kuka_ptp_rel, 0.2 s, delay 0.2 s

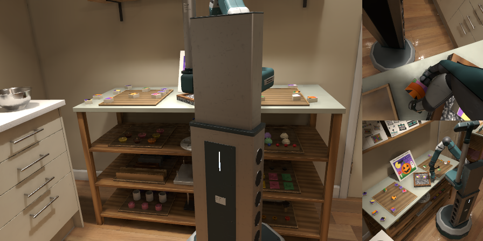R joints -48 37 125 24 -94, 316 228 34, 42 -43 -80, -67 45 -59, 57, tips 15 10 125, 21 82 126, 4 81 125. Torso joints 718. Base. Camera -1020 -471 402, 76 57 -31, 58 -81 -6

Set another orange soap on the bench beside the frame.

PTP_REL {A1 0.83, A2 -3.21, A3 0.77, A4 1.92, A5 0.15}
GRIP(56.1)
SET_thumb({thumb_x -0.1, thumb_y 1.9, thumb_z 0.0})
SET_middle({middle_x 0.0, middle_y -4.4, middle_z -0.1})
